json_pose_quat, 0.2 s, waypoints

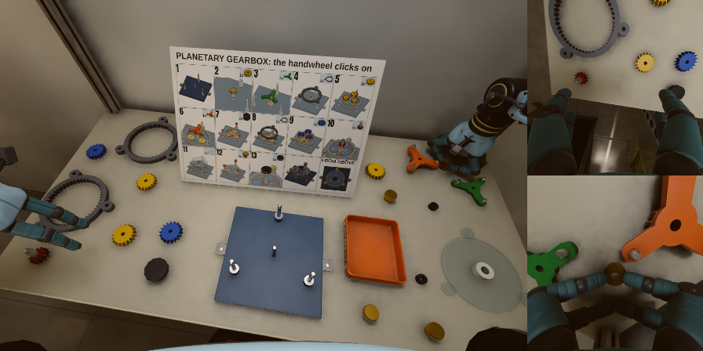R 522 -495 -4, 0 0 -100, 82 57 0, 16, tips 19 -16 108, 19 16 108, -19 9 105, -19 -8 105. L 291 371 135, 0 0 -100, 0 -100 0, 112, tips 19 66 131, 19 -66 131, -19 -66 131, -19 66 131. Base. Head -1 56. Camera 123 -1 540, 56 -1 -83, -2 -100 0
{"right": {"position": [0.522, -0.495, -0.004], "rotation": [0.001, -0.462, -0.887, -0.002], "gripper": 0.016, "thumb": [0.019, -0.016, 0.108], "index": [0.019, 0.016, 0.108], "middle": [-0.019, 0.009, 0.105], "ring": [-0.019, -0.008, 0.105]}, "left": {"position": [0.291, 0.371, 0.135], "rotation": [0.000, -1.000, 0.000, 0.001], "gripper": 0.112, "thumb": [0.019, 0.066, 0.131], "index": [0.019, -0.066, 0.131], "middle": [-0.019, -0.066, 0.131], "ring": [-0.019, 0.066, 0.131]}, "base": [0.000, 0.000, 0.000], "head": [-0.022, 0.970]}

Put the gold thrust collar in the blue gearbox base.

{"right": {"position": [0.522, -0.496, 0.000], "rotation": [0.000, -0.462, -0.887, -0.002], "gripper": 0.002, "thumb": [0.019, -0.013, 0.106], "index": [0.019, 0.010, 0.105]}}
